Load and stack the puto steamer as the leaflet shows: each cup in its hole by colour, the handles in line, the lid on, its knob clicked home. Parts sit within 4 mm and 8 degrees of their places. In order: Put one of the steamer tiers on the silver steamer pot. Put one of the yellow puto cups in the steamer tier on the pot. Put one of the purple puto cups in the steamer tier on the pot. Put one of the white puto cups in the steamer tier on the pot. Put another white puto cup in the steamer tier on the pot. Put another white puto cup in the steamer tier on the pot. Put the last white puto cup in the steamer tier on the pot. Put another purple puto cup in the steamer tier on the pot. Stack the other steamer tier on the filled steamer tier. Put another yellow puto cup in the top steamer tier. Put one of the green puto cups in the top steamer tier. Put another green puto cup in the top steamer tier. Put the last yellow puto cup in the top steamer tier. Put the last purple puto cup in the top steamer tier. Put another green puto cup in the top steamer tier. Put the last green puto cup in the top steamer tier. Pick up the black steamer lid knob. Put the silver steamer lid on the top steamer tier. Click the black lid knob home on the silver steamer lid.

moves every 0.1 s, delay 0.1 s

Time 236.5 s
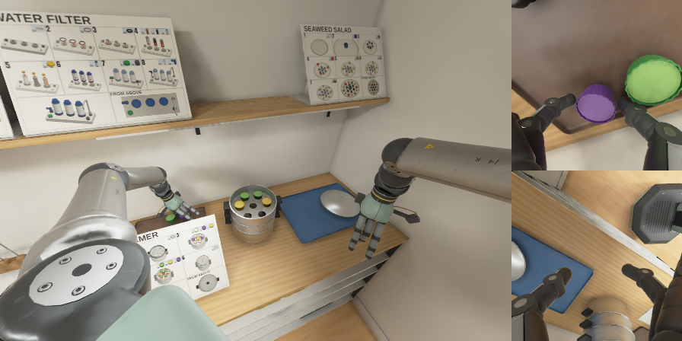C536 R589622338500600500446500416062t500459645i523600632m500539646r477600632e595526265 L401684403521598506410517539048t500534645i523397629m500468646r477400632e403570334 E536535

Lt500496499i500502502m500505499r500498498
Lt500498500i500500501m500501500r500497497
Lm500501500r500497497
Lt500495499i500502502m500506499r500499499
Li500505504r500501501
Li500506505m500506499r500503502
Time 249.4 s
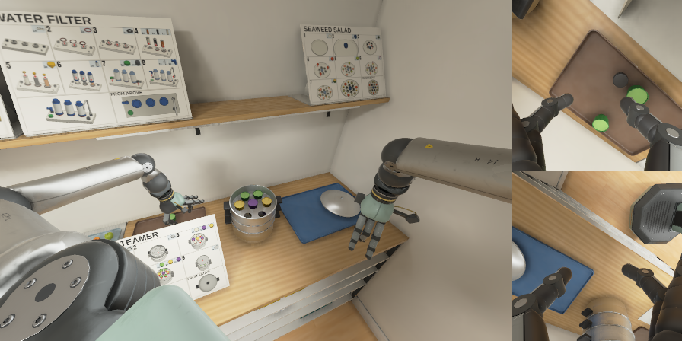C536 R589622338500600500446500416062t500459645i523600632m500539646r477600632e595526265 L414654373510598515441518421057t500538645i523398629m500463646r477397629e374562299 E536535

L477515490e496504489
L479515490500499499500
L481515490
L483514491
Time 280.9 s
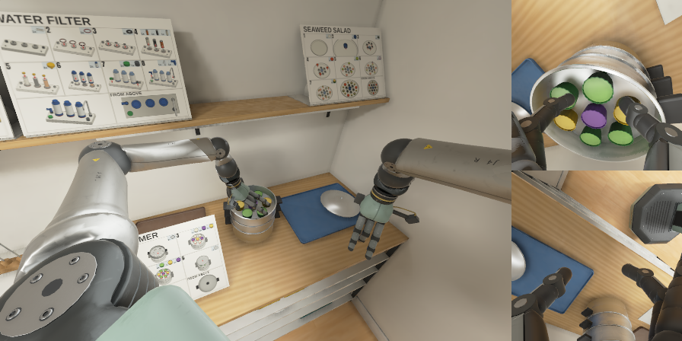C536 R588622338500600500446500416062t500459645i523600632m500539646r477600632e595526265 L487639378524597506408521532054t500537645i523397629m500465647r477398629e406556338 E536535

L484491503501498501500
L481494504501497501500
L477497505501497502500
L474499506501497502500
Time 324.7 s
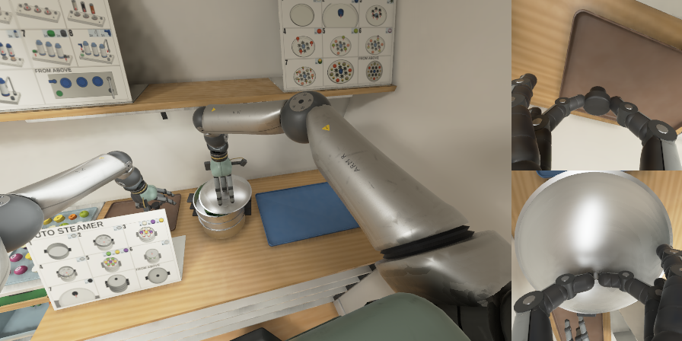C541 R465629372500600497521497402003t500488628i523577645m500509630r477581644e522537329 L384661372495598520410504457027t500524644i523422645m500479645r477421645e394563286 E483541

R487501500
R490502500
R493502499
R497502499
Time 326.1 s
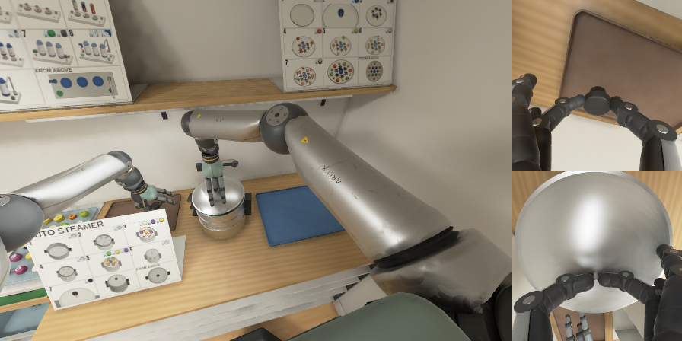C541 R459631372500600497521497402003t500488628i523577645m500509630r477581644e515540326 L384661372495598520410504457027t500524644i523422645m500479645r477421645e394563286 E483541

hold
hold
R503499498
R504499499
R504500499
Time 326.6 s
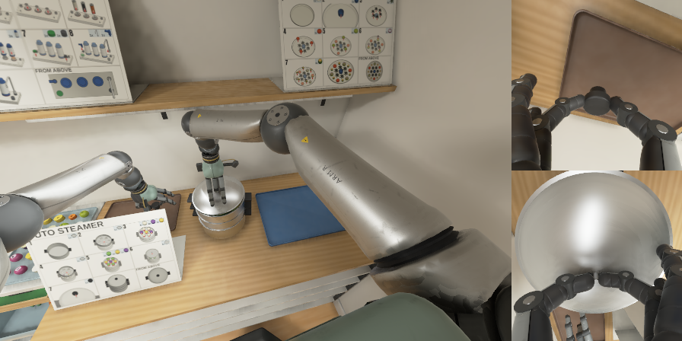C541 R460632372500600497521497402003t500488628i523577645m500509630r477581644e516540326 L384661372495598520410504457027t500524644i523422645m500479645r477421645e394563287 E483541

hold
R503502498
R503502498
R502503498
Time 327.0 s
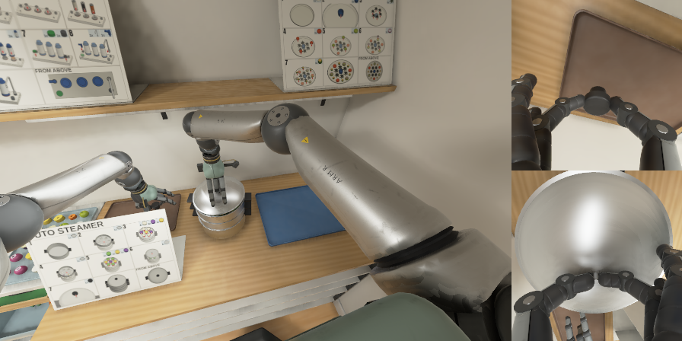C541 R460633372500600497521497402003t500488628i523577645m500509630r477581644e516541326 L384661372495598520410504457027t500524644i523422645m500479645r477421645e394563286 E483541

R502503498
R502502498
R503501498
R503501498
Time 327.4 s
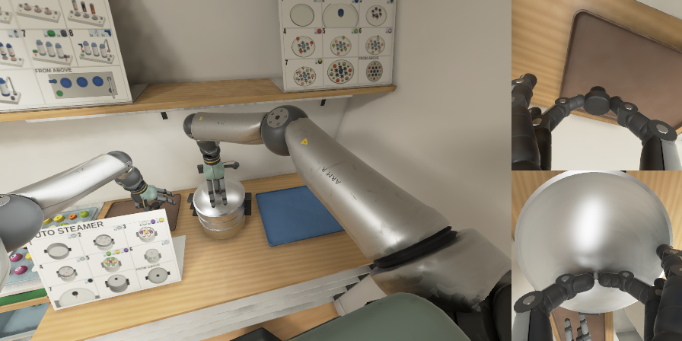C541 R460634372500600497521497402003t500488628i523577645m500509630r477581644e516542326 L384661372495598520410504457027t500524644i523422645m500479645r477421645e394563286 E483541

R502501498
R502500498
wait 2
Rt500504498m500492496
R502500498t500499500m500499500
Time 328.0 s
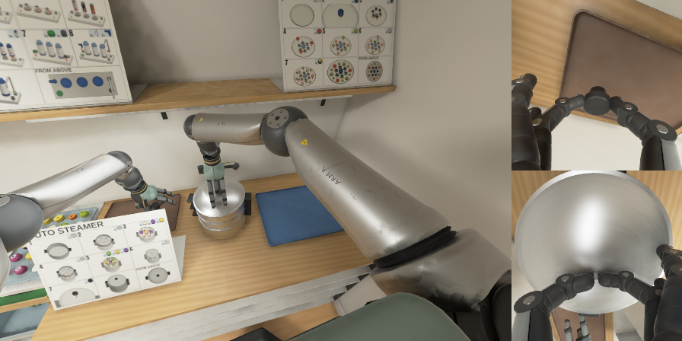C541 R460635373500600497521497402006t500487629i523577645m500510631r477581644e516542327 L384660372495598520410504457027t500524644i523422645m500479645r477421645e394563287 E483541

Rm500501500
Rt500499500
Rt500499500m500501500
Rt500499500
Rt500495500m500504500
Rm500505500
Rt500495500m500504499
Rt500496500m500501500
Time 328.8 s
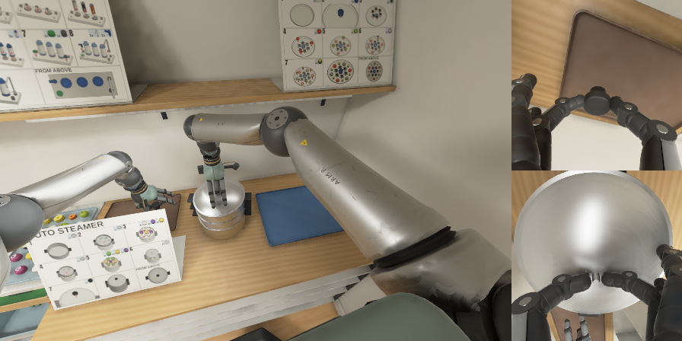C541 R460635373500600497521497402014t500483628i523577645m500514631r477581644e515542327 L384661372495598520410504457027t500524644i523422645m500479645r477421645e394563287 E483541

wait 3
Rt500500501
hold
Rt500501501
hold
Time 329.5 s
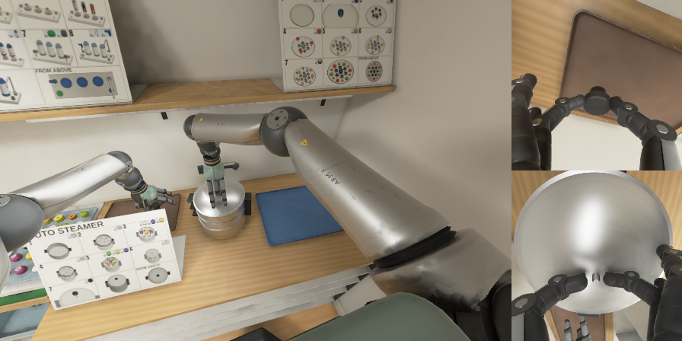C541 R460635373500600497521497402016t500481628i523577645m500515631r477581644e515542327 L384661372495598520410504457027t500524644i523422645m500479645r477421645e394563287 E483541

R503497498t500501501
R503494498t500501500
R503489498t500502500i500507497m500501500r500506497
R503485497i500516491r500513492
R507484496500501500500t500501500i500517491
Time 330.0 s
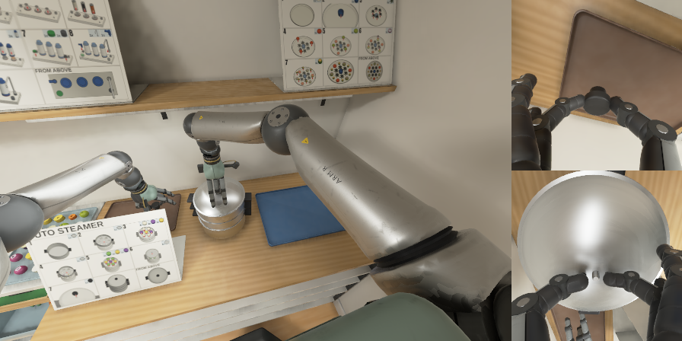C541 R460632372500600497521497402015t500482629i523581644m500515631r477584643e516540326 L384661372495598520410504457027t500524644i523422645m500479645r477421645e394563286 E483541

R515486494500503500500i500515490r500510493
R523489492500504500500i500511492r500510492
R529492490500506500500i500507494r500509493
R534494489501507500500i500505496e536485508
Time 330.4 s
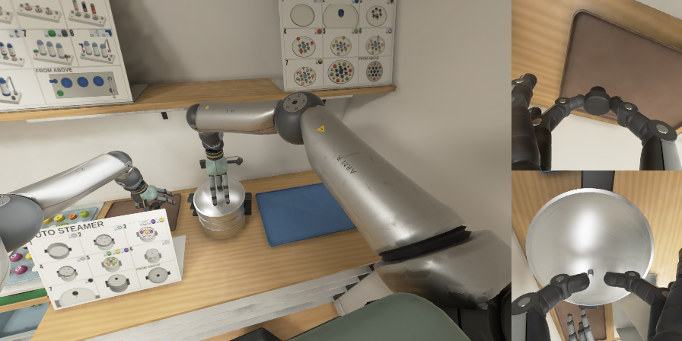C541 R467626370500600498516498401015t500483629i523599632m500516631r477598633e529535331 L384661372495598520410504457027t500524644i523422645m500479645r477421645e394563287 E483541

R537493489501508500500r500503497e539483506
R541492487500509500500i500503497r500501499e542488505
R544492487500510500500i500502498r500501499
R545492488500510500500r500503497
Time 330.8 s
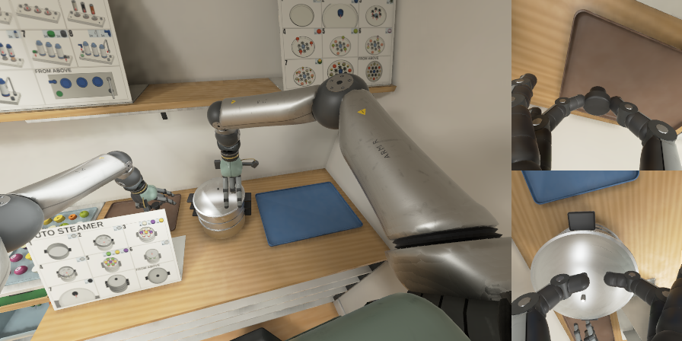C541 R483623366500600499504499400015t500483629i523601630m500516631r477600631e549528333 L383660372495598520410504457027t500524644i523422645m500479645r477421645e393563287 E483541

R544492489500509500500i500502498
R540492489500509500500e535488495
R536493489500508499500r500503497e529486493
R531493490500507499500i500503497e526493494
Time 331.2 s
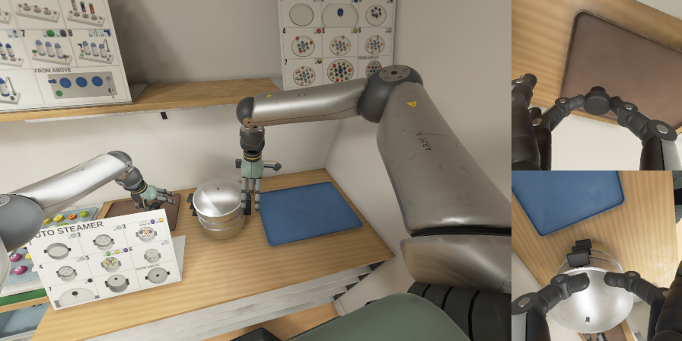C541 R501621361500600500489500401015t500483629i523601631m500516631r477600631e566524330 L383661372495598520410504457027t500524644i523422645m500479645r477421645e393563287 E483541

R528495491500507500500e524499494
R524495492500506500500
R521495494500505500500
R517496495500504500500
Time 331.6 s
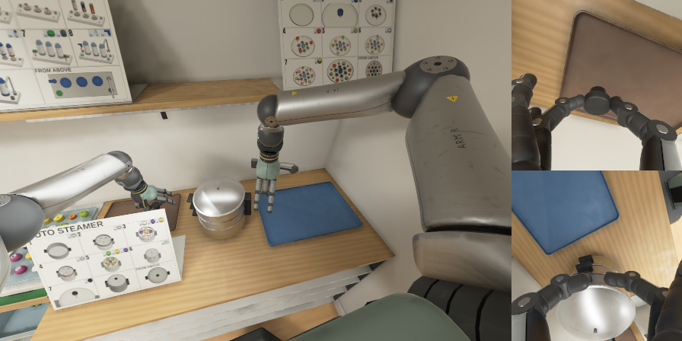C541 R513618358500600500479500402015t500483629i523601631m500516631r477600631e578523328 L383660372495598520410504457027t500524644i523422645m500479645r477421645e393563287 E483541

R513497496
R508498497500502499500
hold
R501499498500500500500
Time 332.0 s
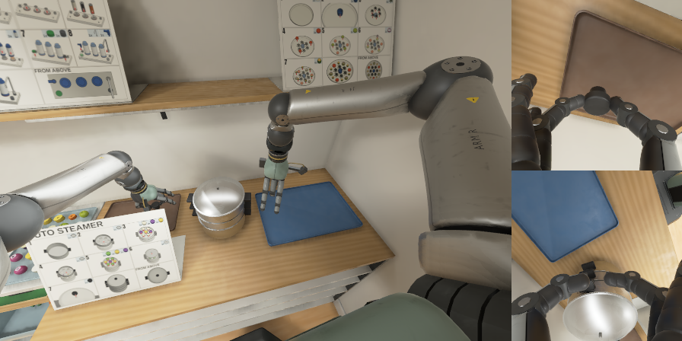C541 R517617357500600500476500403015t500483629i523601631m500516631r477600631e581523327 L383660372495598520410504457027t500524644i523422645m500479645r477421645e393563287 E483541

hold
hold
L502496498
L502494498
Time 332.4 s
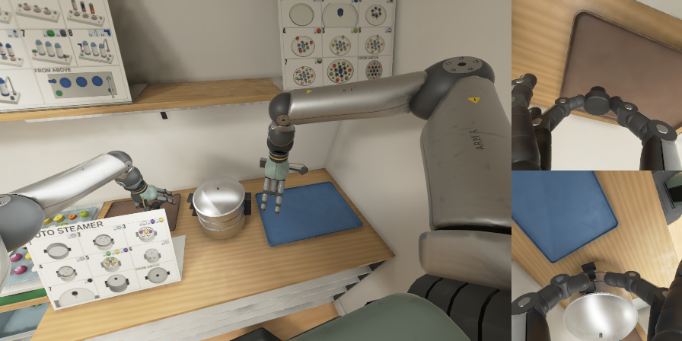C541 R517617357500600500476500403015t500483629i523601631m500516631r477600631e581523327 L383660372495598520410504457027t500524644i523422645m500479645r477421645e393563287 E483541

L503492498500499500500
L505489497
L506487498500499500500
L507486498500498500500
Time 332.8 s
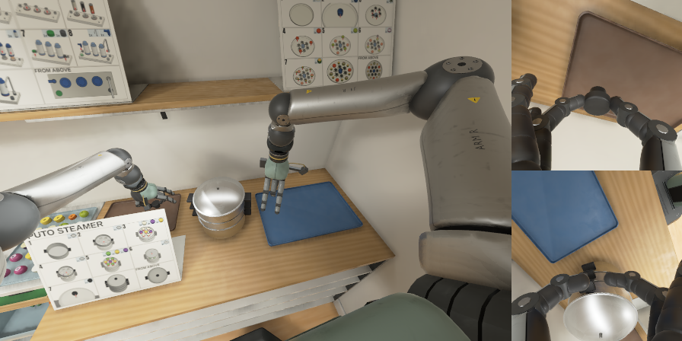C541 R517617357500600500476500403015t500483629i523601631m500516631r477600631e581523327 L385656372494598520410504456027t500524644i523422645m500479645r477421645e392560286 E483541

L509485498
L510484498500499500500
L512483499500498500500
L514483499
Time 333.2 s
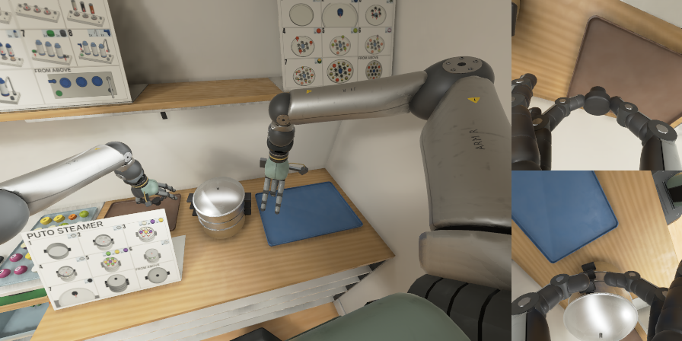C541 R517617357500600500476500403015t500483629i523601631m500516631r477600631e581523327 L389649372494598520412504454027t500524644i523422645m500479645r477421645e391556286 E483541

L516483499500499500500
L517483499
L519483499
L521483498500499500500
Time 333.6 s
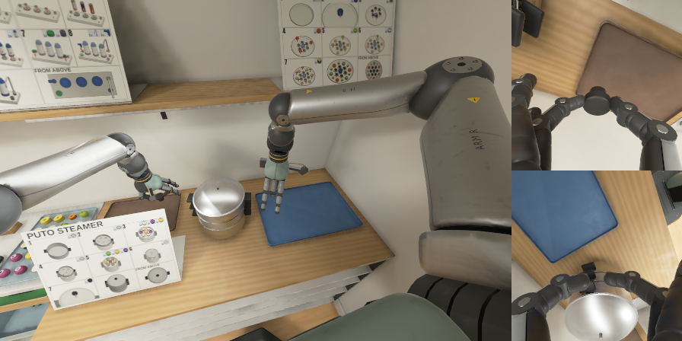C541 R517617357500600500476500403015t500483629i523601631m500516631r477600631e581523327 L397642372494598520412504453027t500524644i523422645m500479645r477421645e392553286 E483541

L522483498
L523485497
L524485497
L525485498e510491506
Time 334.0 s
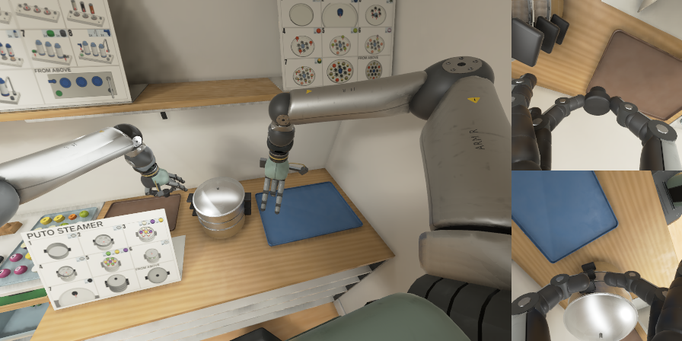C541 R517617357500600500476500403015t500483629i523601631m500516631r477600631e581523327 L407636372493598520412504452027t500524644i523422645m500479645r477421645e393550287 E483541

L526485499e513488507
L528486499500501500500e514485507
L528487499e516488508
L528487500e517488508
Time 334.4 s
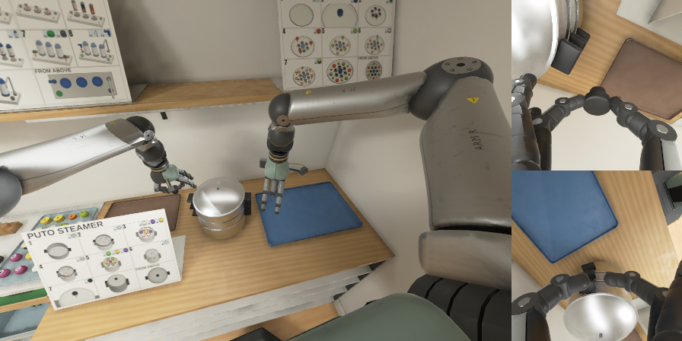C541 R517618357500600500476500403015t500483629i523601631m500516631r477600631e581523327 L417631372493598520412504453026t500524644i523422645m500479645r477421645e398544289 E483541

L528489499500501500500e517488507
R499499499 L527488498e516489506
L527489497
L527490497500501500500e516492506
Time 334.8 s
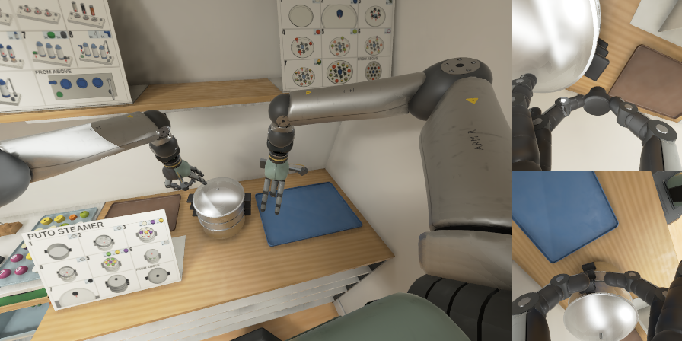C541 R517618357500600500476500403015t500483629i523601631m500516631r477600631e581523327 L429626372493598520412504453026t500524644i523422645m500479645r477421645e404539292 E483541

L527491498501501500500e518489506
L527493498501501500500e519492506
L526494498500501500500t500473489m500540478r500501500
L525493498500501500500
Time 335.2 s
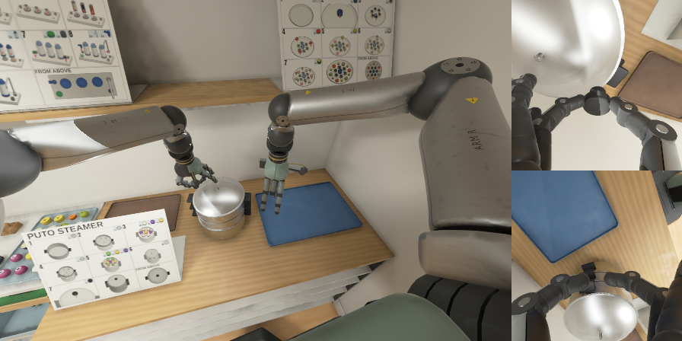C541 R517617357500600500476500403015t500483629i523601631m500516631r477600631e581523327 L441623372493597521411504455026t500524644i523422645m500479645r477421645e411535294 E483541

L522494498500501500500
L520495498e517495505
L519497498500501500500e518492504
L518498498e516495504
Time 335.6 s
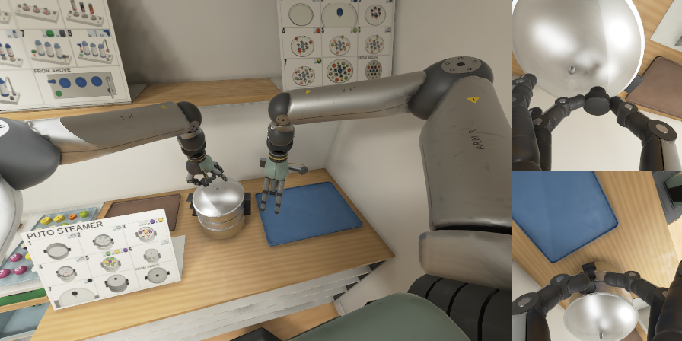C541 R517618357500600500476500403015t500483629i523601631m500516631r477600631e581523327 L451621372494598521410504456026t500523644i523422645m500479646r477422645e418532296 E483541

L516500498500501500500e513501504
L514501499e512503504
L510503498e509505503
L508503498e508505502
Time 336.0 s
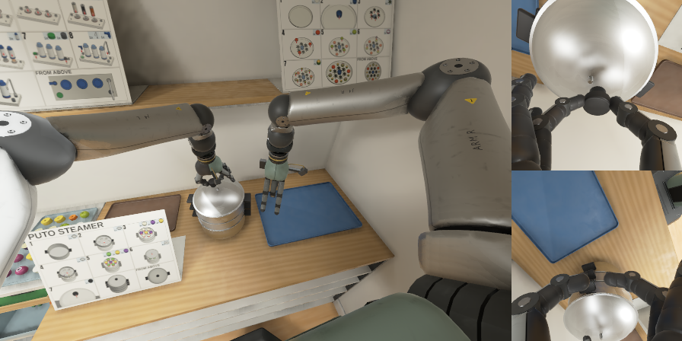C541 R517618357500600500476500403015t500483629i523601631m500516631r477600631e581523327 L457622372494598521410503457026t500523644i523422645m500479646r477422645e422533297 E483541

L505503498
L503501498501501500500
L502500498
L500500498
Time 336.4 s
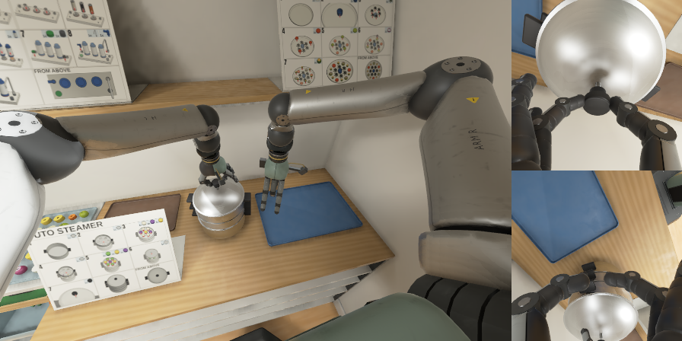C541 R517617357500600500476500403015t500483629i523601631m500516631r477600631e581523327 L460623372494597522409504458026t500523644i523422645m500479646r477422645e423533297 E483541

hold
hold
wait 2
L498499498
L497499497
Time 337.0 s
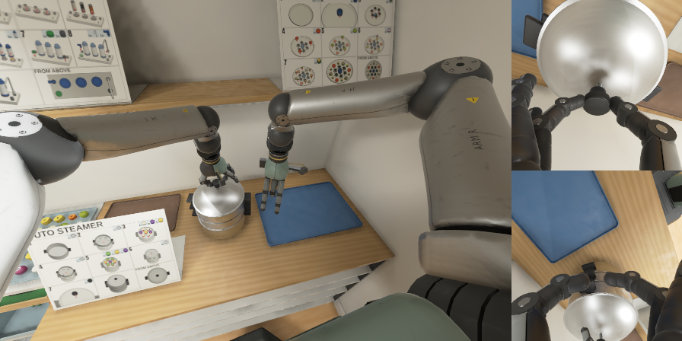C541 R517617357500600500476500403015t500483629i523601631m500516631r477600631e581523327 L460623372494597522409504458026t500523644i523422645m500479646r477422645e423533297 E483541

hold
hold
hold
L500500498
L501501498
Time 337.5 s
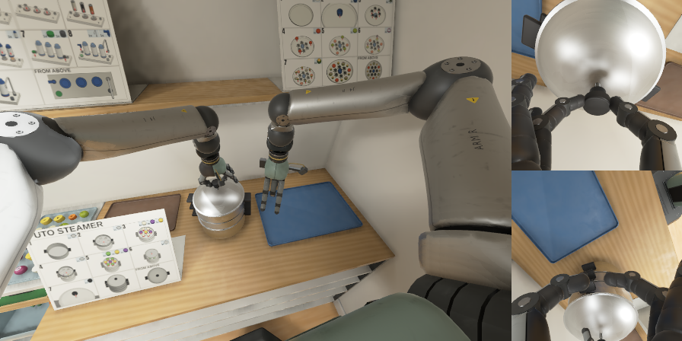C541 R517617357500600500476500403015t500483629i523601631m500516631r477600631e581523327 L460623371494597522409504458026t500523644i523422645m500479646r477422645e422533297 E483541

L500502499
L499502499
L499503498
L499503498
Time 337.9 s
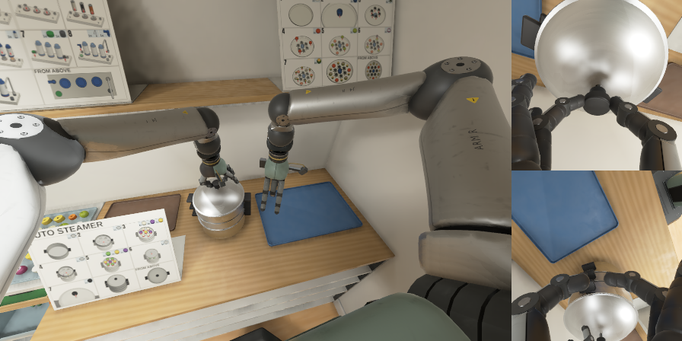C541 R517617357500600500476500403015t500483629i523601631m500516631r477600631e581523327 L460624371494597522409504458026t500523644i523422645m500479646r477422645e423534297 E483541

L499502498m500539479
L499502498
L500502498
L500502498
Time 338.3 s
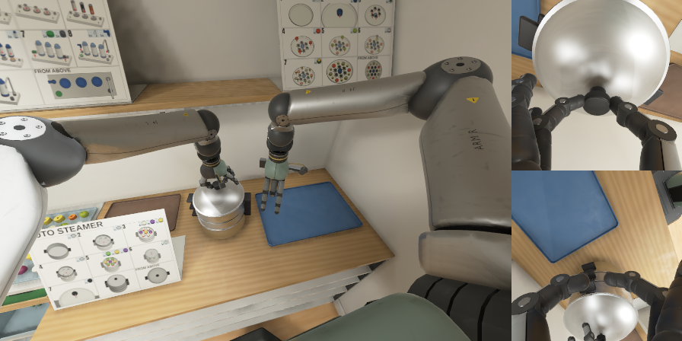C541 R517617357500600500476500403015t500483629i523601631m500516631r477600631e581523327 L460626371494597522409504458026t500523644i523422645m500479646r477422645e423535298 E483541

L500502498
hold
L499500498
hold
hold
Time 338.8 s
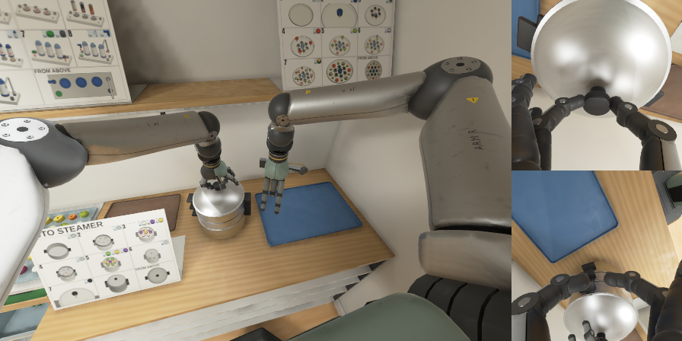C541 R517617357500600500476500403015t500483629i523601631m500516631r477600631e581523327 L460627371494597522409504458026t500523644i523422645m500479646r477422645e423535298 E483541

L499500498
L499501498
L499502498
L499503498
L499504498
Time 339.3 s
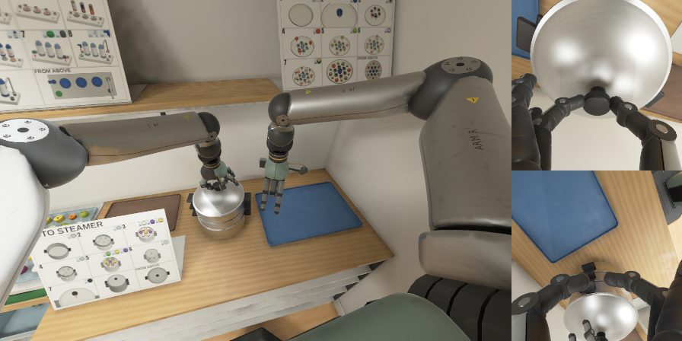C541 R517617357500600500476500403015t500483629i523601631m500516631r477600631e581523327 L460627372494597522409504458026t500523644i523422645m500479645r477422645e422536298 E483541

L500504498
L500505498
L500506498
L500507498
hold
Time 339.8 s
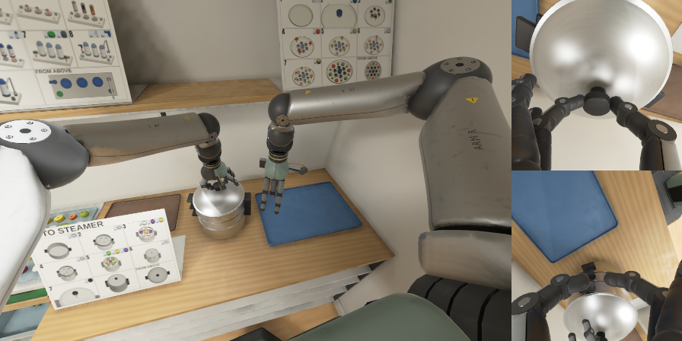C541 R517617357500600500476500403015t500483629i523601631m500516631r477600631e580523327 L460628372494597523409504458026t500523644i523422645m500479645r477422645e423536299 E483541

hold
L499508498
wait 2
L500506498
L499504498
L500502498
L500501497
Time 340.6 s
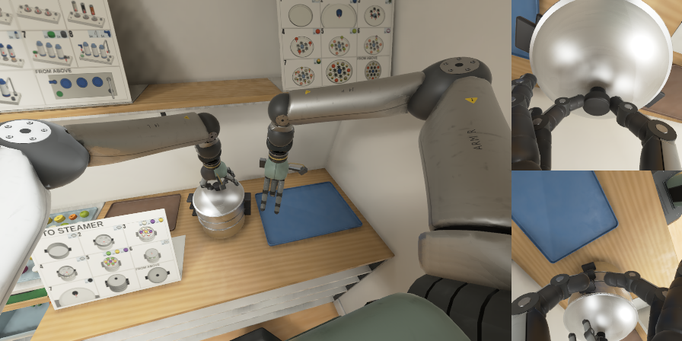C541 R517618357500600500476500403015t500483629i523601631m500516631r477600631e580523327 L460627372494597522409504458026t500523644i523422645m500479645r477422645e423536298 E483541

L500500498
L500499498
L500498498
L499497498
L499497498
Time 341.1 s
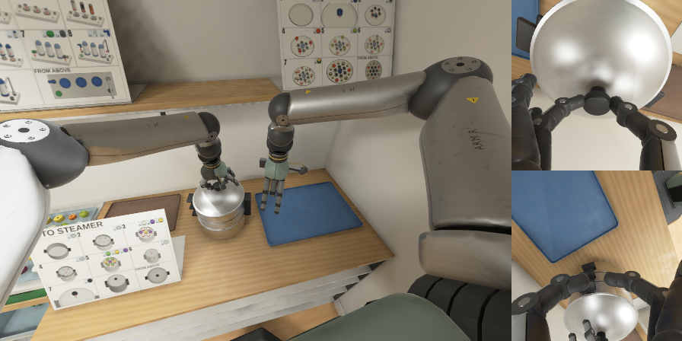C541 R517617357500600500476500403015t500483629i523601631m500516631r477600631e581523327 L460627371494597522409504458026t500523644i523422645m500479646r477422645e422536298 E483541

hold
hold
L499498498
L499497498
hold
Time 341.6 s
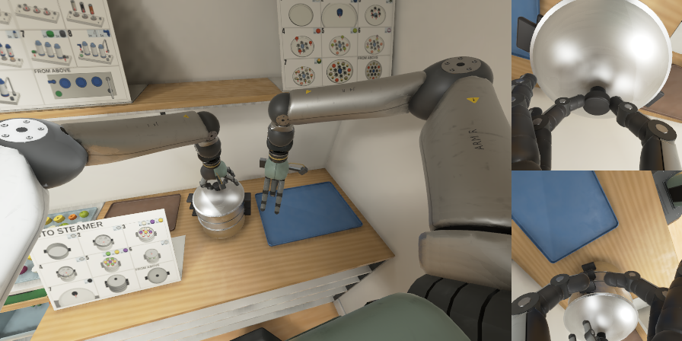C541 R517617357500600500476500403015t500483629i523601631m500516631r477600631e581523327 L460626371494597522409504458026t500523644i523422645m500479646r477422645e422535298 E483541

hold
L500498498
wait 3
L499499498
L499500498
L499501499
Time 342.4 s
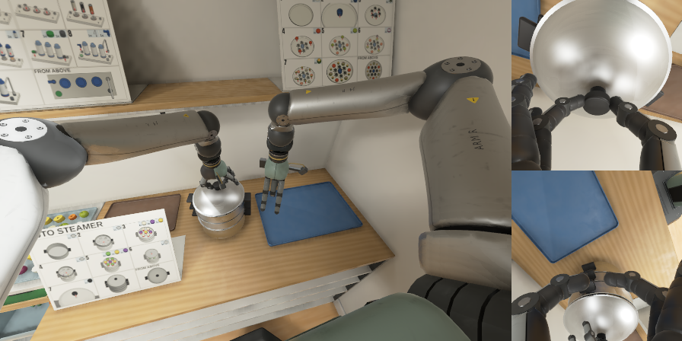C541 R517617357500600500476500403015t500483629i523601631m500516631r477600631e581523327 L460626371494597522409504458026t500523644i523422645m500479646r477422645e422535298 E483541

L499501499
L500501498
hold
hold
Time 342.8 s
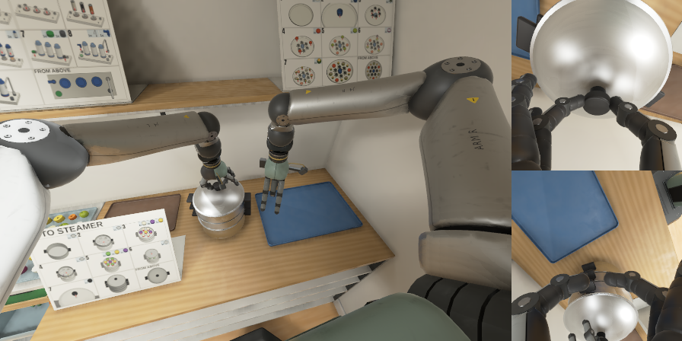C541 R517617357500600500476500403015t500483629i523601631m500516631r477600631e581523327 L460627371494597522409504458026t500523644i523422645m500479646r477422645e423536298 E483541

L499500499
Lt500486495m500521492
Lt500499500m500501500
Lt500501500m500499500
hold
Lt500501500
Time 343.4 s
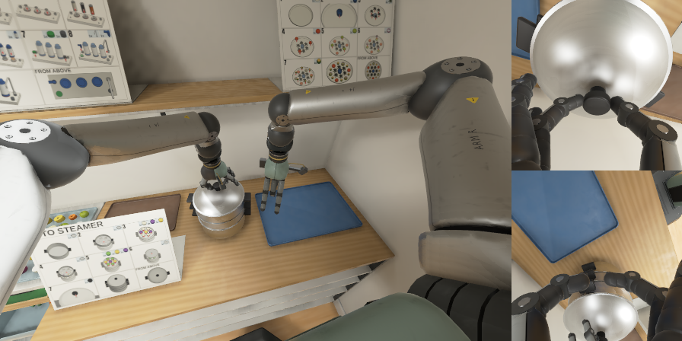C541 R517617357500600500476500403015t500483629i523601631m500516631r477600631e581523327 L460627372494597522409504458031t500526644i523422645m500477646r477422645e423536298 E483541

Lm500500499
Lt500505500i500498499m500496500r500498499
Lt500510500i500487493m500490500r500488494
Lt500515500i500482489m500485501r500486492
Lt500514501i500482488m500486501r500486492
Lt500508500i500487491r500487491
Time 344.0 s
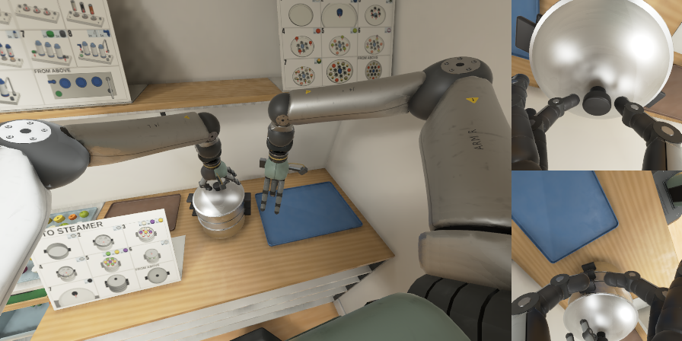C541 R517617357500600500476500403015t500483629i523601631m500516631r477600631e581523327 L460627372494597522409504458052t500536645i523409638m500466646r477411639e423536298 E483541

Lt500504500i500492494m500496500r500490492
Li500495496r500492494
hold
hold
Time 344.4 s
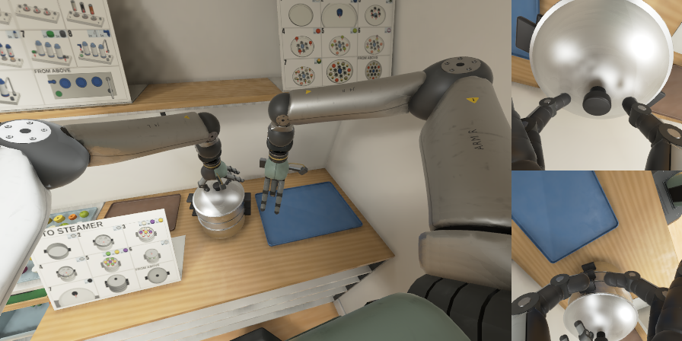C541 R517617357500600500476500403015t500483629i523601631m500516631r477600631e581523327 L460627372494597522409504458064t500542645i523398630m500460647r477398629e423536298 E483541

hold
Rt500496500m500503500 L500493497
Rt500493500m500507500 L499486494
Rt500490500m500510500 L498479490498500499500
